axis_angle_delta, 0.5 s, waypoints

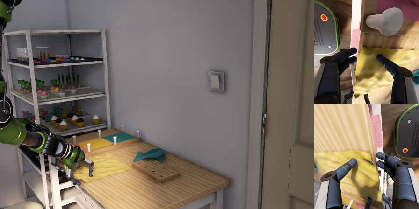R 357 -102 792, 35 5 -94, -93 13 -34, 45, tips 0 -32 145, 12 31 146, -12 31 146. L 358 90 790, 34 -5 -94, 94 8 34, 45, tips 0 32 145, 12 -30 147, -12 -30 146. Base. Camera -134 -1303 1383, 59 78 -21, 80 -60 -3

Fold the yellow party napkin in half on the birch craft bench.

right position: 0.0 0.0 -0.8; gripper: 4.5; thumb: 0.0 0.0 0.0; index: 0.0 0.0 0.0; middle: 0.0 0.1 0.0
left position: 0.0 0.0 -0.7; rotation: 0.20 0.98 -0.01 0.8; gripper: 4.6; thumb: 0.0 0.0 0.0; index: 0.0 0.0 0.0; middle: 0.0 0.0 0.0
base: 0.0 0.0 0.0
